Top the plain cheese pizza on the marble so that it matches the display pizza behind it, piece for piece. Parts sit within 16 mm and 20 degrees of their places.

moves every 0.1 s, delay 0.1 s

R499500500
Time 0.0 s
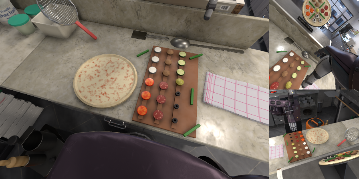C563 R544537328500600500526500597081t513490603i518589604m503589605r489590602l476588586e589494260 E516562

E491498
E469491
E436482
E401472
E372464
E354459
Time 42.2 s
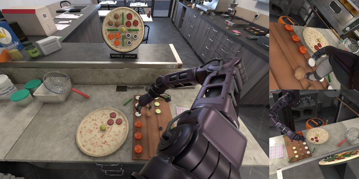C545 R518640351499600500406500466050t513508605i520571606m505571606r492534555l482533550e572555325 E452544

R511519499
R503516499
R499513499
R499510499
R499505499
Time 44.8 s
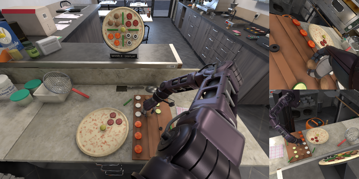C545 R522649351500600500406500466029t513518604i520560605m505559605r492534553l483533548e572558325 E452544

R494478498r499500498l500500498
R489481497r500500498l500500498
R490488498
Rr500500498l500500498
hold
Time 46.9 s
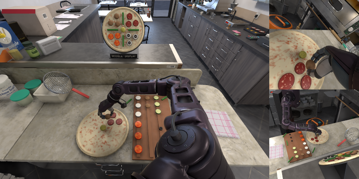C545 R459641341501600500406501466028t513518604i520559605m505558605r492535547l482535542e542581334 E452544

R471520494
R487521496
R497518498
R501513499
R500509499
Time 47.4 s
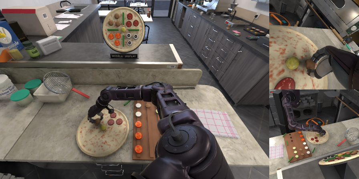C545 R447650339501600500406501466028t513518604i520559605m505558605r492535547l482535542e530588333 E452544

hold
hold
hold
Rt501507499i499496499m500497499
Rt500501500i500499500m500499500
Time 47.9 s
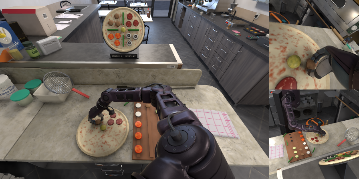C545 R447652340500600500406500466028t513518604i520559605m505558605r492535547l482535542e529590333 E452544

Rt500498500i500502500m500502500
Rt500496500i500504500m500504500
Rt500491500i500510500m500512500r500500501l500500501
Rt500490500i500510500m500512500r500499505l500499504
Rt500494500m500509500r500499504l500499503
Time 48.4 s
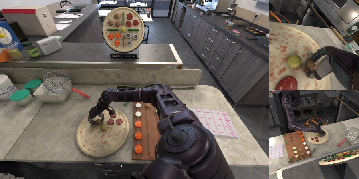C545 R447652340500600500406500466041t513512604i520566605m505565605r492535547l482535543e529590333 E452544

R500499498m500503500l501499505
Rr500498503
Rl501499503
R500494499r500499503l500499502
R500483499l500500501
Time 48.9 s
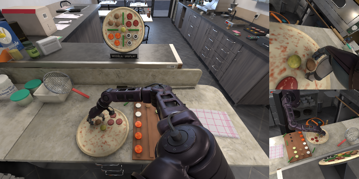C545 R447652339500600500406500466051t513507604i520571605m505571605r492533553l482533549e529590333 E452544

R507473502l500500501e512484507
R522470507r500501501e525478507
R537474513
R547485516
R551494517r500500501
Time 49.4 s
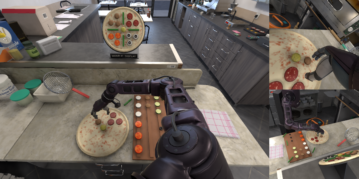C545 R457640343500600501406500466051t513508604i520571605m505571605r492534555l482533550e538582335 E452544

R553499518
R552500517
R552500518
R552500518
R552499519
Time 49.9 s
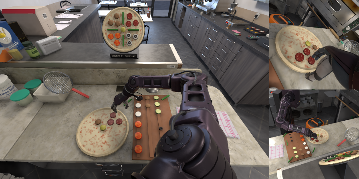C545 R484639353500600500406500466051t513508604i520571605m505571605r492534555l482533550e556573332 E452544

R552500518
R552500518
R552501518
R550502518
R543506515
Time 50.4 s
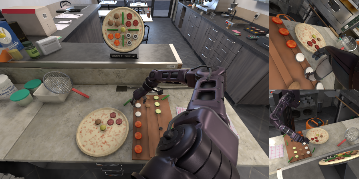C545 R510639363500600500406500466051t513508604i520571605m505571605r492534555l482533550e566564328 E452544

R532513511
R520518506
R508519502
R502516500
R499512499
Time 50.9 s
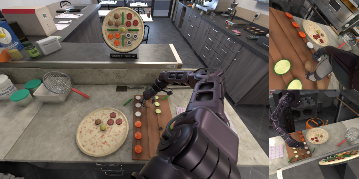C545 R522647368500600500406500466051t513508604i520571605m505571605r492534555l482533550e567566327 E452544

R499507499
R499503499
hold
hold
Rt500505500i500494500m500495500
Rt500513500i500487500m500488500
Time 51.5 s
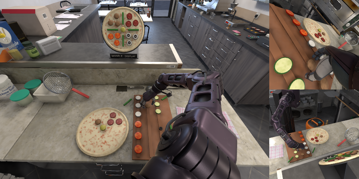C545 R522649368500600500406500466051t513508604i520571605m505571605r492534555l482533550e566569328 E452544

Rm500488500
Rt500511500i500490500m500489500
Rt500502500i499499500m500499500
Rt500507499i499498500m500499499r499500498l500500499
R499499499t501511497i499497499m500497498l500500498
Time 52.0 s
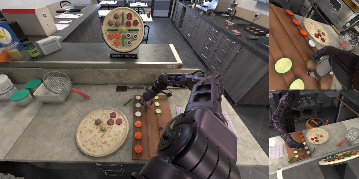C545 R522649368500600500406500466030t513517605i520560605m505560606r492534555l482533550e566569328 E452544

R499491499r500500497l501500498
R498482498t501512497i499492498m500493498l501500498
R494479497r500500498l501500498
R490480496r500500498
R491487497r500500498l500500498
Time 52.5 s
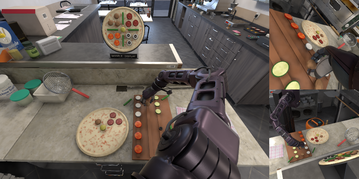C545 R521643367500600500406500466028t513519604i520560605m505560605r492533552l483533547e567565327 E452544

hold
Rr500500498l500500498
hold
hold
R488499495500499500500r500501498l500501499
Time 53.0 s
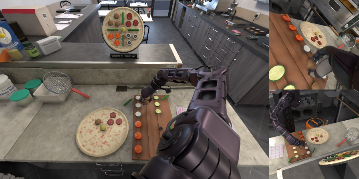C545 R520641367500600500406500466028t513519604i520560605m505560605r492533549l482533545e568564327 E452544

R475499492500497500500
R460499488500496500500
R452499485500495500500e485512507
R448499483500496500500
R446499483500496501500r499501499l500501499
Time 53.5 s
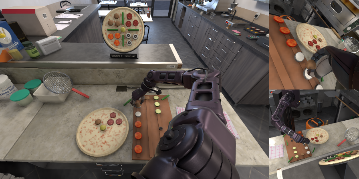C545 R503641362500600500408500461028t513519604i520560605m505560605r492534548l482534544e564567329 E452544

R447500484500496501500
R446499484500496500500
R447499483500496500500
R447499482500496500500r500501500
R447499483500496500500
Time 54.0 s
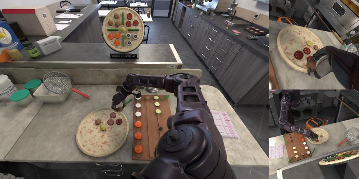C545 R476641353500600500411500454028t513519604i520560605m505560605r491535547l482535543e551577333 E452544

R447499484500496500500e460512506
R447499483500496501500e458510505
R447499483501495501500
R449501483501496500500
R452505484501496500500
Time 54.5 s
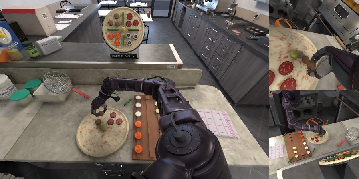C545 R450640346500600500415500447028t513519604i520560605m505559605r491536547l482535543e530583336 E452544

R461513487500496500500
R474519491500497501500
R487520495501498501500
R497517497
R501513499
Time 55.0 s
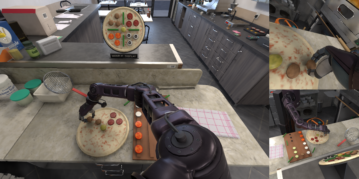C545 R435648341500600500418500443028t513519604i520559605m505559605r491536547l482535543e512589332 E452544

R501509498500500500500
R500504499
R500501499
hold
hold
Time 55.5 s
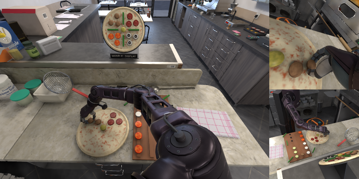C545 R435652341500600500418500443028t513519604i520559605m505559605r491536547l482535543e511591331 E452544

hold
hold
R501499498
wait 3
Rt500508499i500495499m500495499
Rt500503500i500498500m500498500
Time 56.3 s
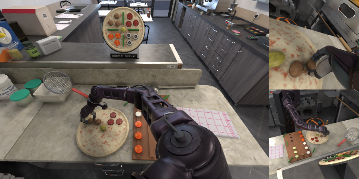C545 R436652341500600500418500443028t513519604i520559605m505559605r491536547l482535543e511591331 E452544

Rt500499500i500501500m500501500
Rt500497500i500504500m500504500
Rt500496500i500506500m500506500
Rt500490500i500510500m500511500r500500503l500500502
Rt500492500m500508500r500499503l500499503
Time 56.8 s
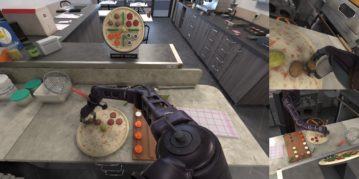C545 R436652341500600500418500443035t513515604i520563605m506563605r491536547l482535543e511591331 E452544

Rt500495500r500498506l501498505
Rr500500503l500499503
Rr500500503l500500503
R500498499r500500502l500500501
R501487499500501500500r500500502l500500501
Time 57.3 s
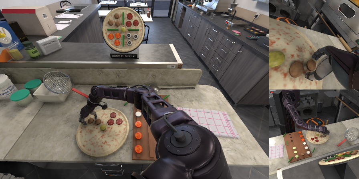C545 R436652341500600500418500443050t512508604i520571605m506571605r492535552l482533548e511591331 E452544

R504475500500502500500l500500501
R518469507500505500500r500500501
R533472514500509500500e540481512
R545482520500511500500
R550492523500511500500r500499501
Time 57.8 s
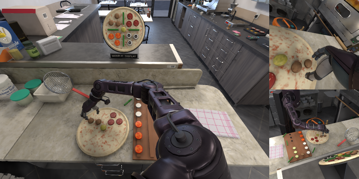C545 R442641344500600500414500449050t512508605i520571605m506571605r492534555l481534549e522585335 E452544

R552498524499511500500
R551499524500511500500
R552500524500511500500l501499501
R552499524500511500500
R552499524500511499500
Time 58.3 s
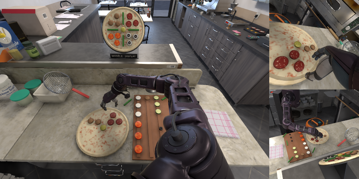C545 R468639357499600500406499467050t512508605i520571605m506571605r492533556l482533549e544579335 E452544

R553500524500511499500
R551500524500511500500
R551500524500511500500
R552500524500511499500
R552500524500511499500
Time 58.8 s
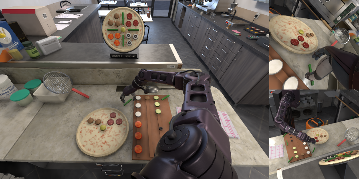C545 R494639370499600500401499486050t512508605i520571605m506571605r492533556l482533550e559572331 E452544

R551501524500511500500
R549503523500511500500
R539509518500510500500e501500500
R528515513500508499500
R514518507501505499500
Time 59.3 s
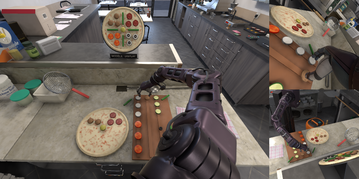C545 R519641382499600499400499505050t512508605i520571605m506571605r492533556l482533550e564568329 E452544

R504518501
R500515499
R499510499
hold
R499501498
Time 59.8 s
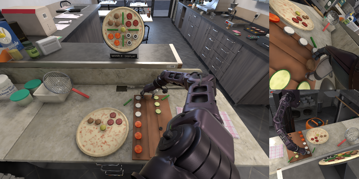C545 R523649384500600500400500509050t512508605i520571605m506571605r492533556l482533550e562573329 E452544

hold
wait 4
R499499499
R498499499
hold
R499500499
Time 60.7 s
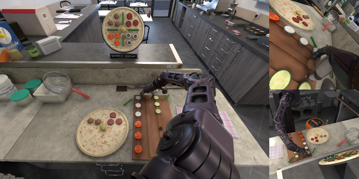C545 R523649384500600500400500509050t512508605i520571605m506571605r492533556l482533550e562573329 E452544

hold
hold
Rt500512500i500488500m500488500
hold
R499499499t500512500i500488500m500488500
Rt500504500
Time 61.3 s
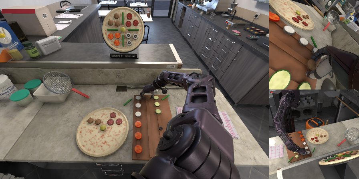C545 R523650384500600500400500509034t512516605i520562606m506562606r492533556l482533550e562573329 E452544

Rt500501499i499499499m500499499
Rt501507498i499498499m500498498r500501498l500500499
Rt501512497i499496499m499496498r500500497l500500498
Rt501513497i499495499l501500498
R499494499i499494499m500494499r500500498l501500498
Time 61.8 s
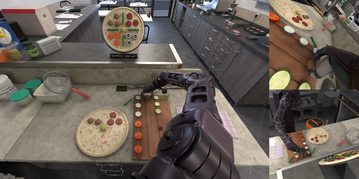C545 R523650384500600500400500509029t513518604i520560605m505560605r492534554l482533549e562573329 E452544

R499485499t501511498i499493499r500500498l501500498
R497479497r500500498
R492479495r500500498l500500498
R490484495
Rr500500498l500500498
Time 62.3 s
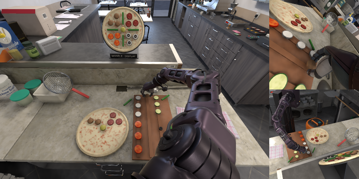C545 R521643383500600500400500509029t512518604i520559605m506559605r492533551l483533546e564568329 E452544

hold
hold
Rr500501498l500501499
R499499498
R493499496
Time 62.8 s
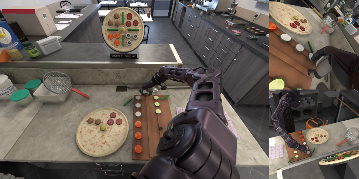C545 R520641383500600500400500509029t512518604i520559605m506559605r492534549l482533544e565567328 E452544

R482499492
R468499486
R457499481
R449498478
R446498477
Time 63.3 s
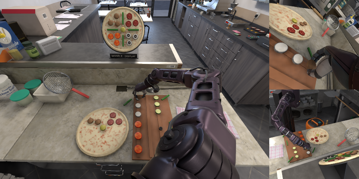C545 R506641377500600500400500509029t512518604i520559605m506559605r492534548l482534544e564567329 E452544

R447499477
R447499477
R446499477
R446499476e474511509
R447499476
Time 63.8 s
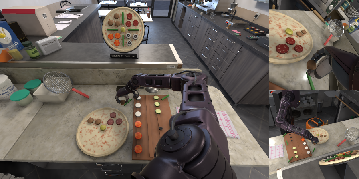C545 R480641366500600500400500509029t512518604i520559605m506559605r492534548l482534544e556573332 E452544

R446498476500500501500
R447500477
R448502477
R456508480
R465515484
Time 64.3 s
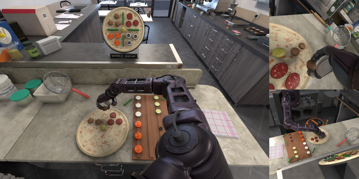C545 R453641354500600500400500509029t512518604i520559605m506559605r492534548l482534544e540580335 E452544

R479520490500500500500t500511498i500494499r500501499l500501499
R491520494
R498517497
R500512499
R500507499r499501500
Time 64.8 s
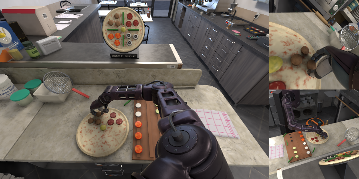C545 R446650351500600500400500509028t512518604i520559606m506559605r492535547l482535543e530587334 E452544

R500503499
hold
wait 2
Rt501506499i500497499m500497499
Rt501500500i500499500m500499500
Rt500498500i500502500m500502500
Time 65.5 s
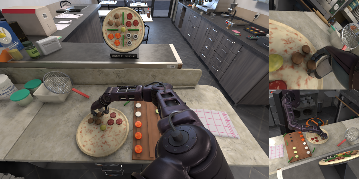C545 R446652351500600500400500509029t512518604i521559605m506559605r491536547l482535543e530588333 E452544

Rt500496500i500505500m500505500
Rt500490500i500512500m500512500r500500501l500500501
Rt500491500r500499504l501498502
Rt501494500i499507500m500507500r500499503l500498504
Rm500502500r500499505l500499503
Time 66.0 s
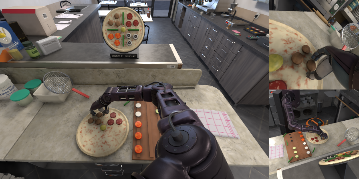C545 R446652351500600500400500509047t512509604i521569606m506569606r491535548l482534544e530588333 E452544

Rr500499504l500500502
Rr500499504l500501503
R500492498t500501500
R501480498l500500501
R511471496r500500501l501500501
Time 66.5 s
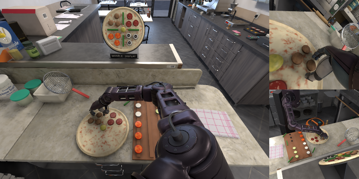C545 R446651351500600500400500509051t513507604i520571606m506571605r491534555l482534548e530587334 E452544

R528470491
R543477486
R553487483
R556495483l500499501
R556499483
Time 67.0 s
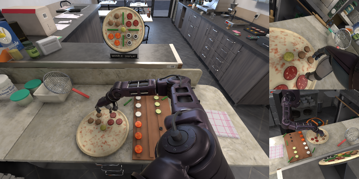C545 R461639347500600501400500509050t513508604i520571606m506571605r491534556l482534549e547578334 E452544

R556500482
R557501482
R557501482
R555502482
R548507484
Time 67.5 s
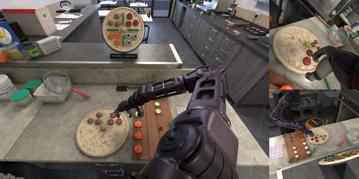C545 R490639339500600500400499509050t513508604i520571606m506571605r491534556l482533550e569561327 E452544

R537515488
R522520492
R509520496
R500517498
R498513499
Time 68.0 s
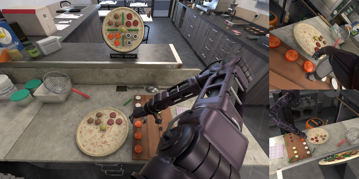C545 R506646335499600500400499509050t513508604i520571606m506571605r491534556l482533550e574554324 E452544

R498508498
R499504498
hold
hold
hold
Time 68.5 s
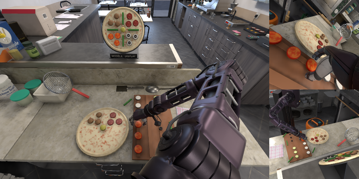C545 R506650335500600500400500509050t513508604i520571606m506571605r491534556l482533550e573557324 E452544

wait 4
Rt500512500i500489500m500488500
hold
Rt500511500i500489500m500488500
Rt500502499i500500499m499499499
Rt500507498i500499499m499498498r500500498l500501498
Rt501512498i499497499m499496498l501500498
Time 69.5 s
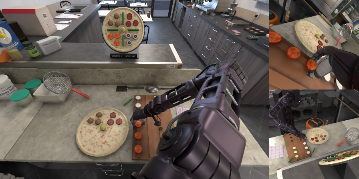C545 R506650335500600500400500509034t513515605i520562606m506562606r491534556l482533550e573557324 E452544

R498495498r500500497
R498486498t501511498i499494499m500493498l501500498
R496480497i500493499m500492498r500500498
R491479496t500511498r500500498l500500498
R489485496r500500498l500500498
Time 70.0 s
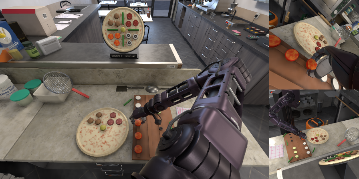C545 R506645334500600500400500509033t513517604i520563605m505562605r492533553l482533547e574554324 E452544

hold
Rt500512498i499495499m500494499r500500498l500501498
R499500499
hold
Rr500501498l500501499
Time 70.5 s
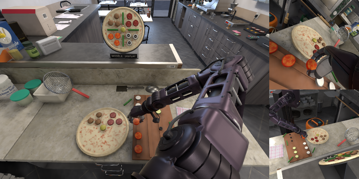C545 R503642334500600500400500509033t512517604i520562605m505562605r492533550l482534544e574553323 E452544

R497500498
R486499495
R473497492
R459496490
R449497488
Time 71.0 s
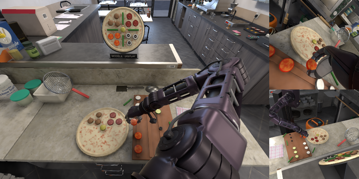C545 R498641332500600500400500509033t512517604i520562605m505562605r492534548l482535544e572556325 E452544

R444498487e470534516
R442498486e464534516
R442498487e459534514
R444500486e457535510
R445502486
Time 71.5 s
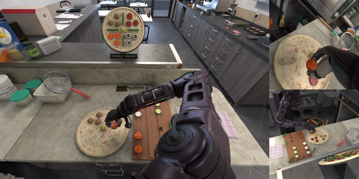C545 R471640326500600500400500509033t512517604i520562605m505562605r492534548l482535544e557573332 E452544

R446505487
R457512489
R468519492
R484521495
R495519497
